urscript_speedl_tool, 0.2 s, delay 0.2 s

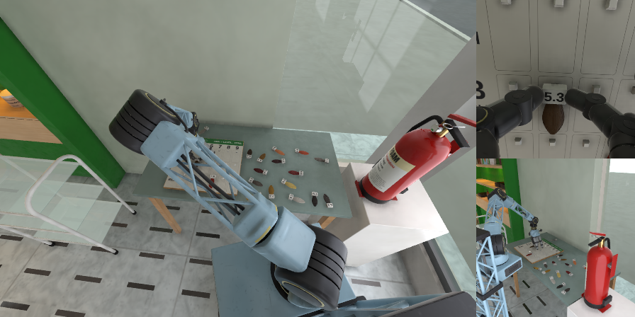R -237 861 695, 0 100 0, 99 0 -12, 22, tips 0 -25 175, 30 95 176, 0 20 177, -30 95 176. Camera 916, 0 78 62, 100 0 0

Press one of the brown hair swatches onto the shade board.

speedl(in_tool([-0.003, 0.000, 0.030, 0.00, 0.00, 0.00]), a=5)
rq_move(242)
set_thumb([0.000, 0.000, 0.000])
set_index([0.000, 0.000, 0.000])
set_middle([0.000, 0.000, 0.000])
set_ring([0.000, 0.000, 0.000])
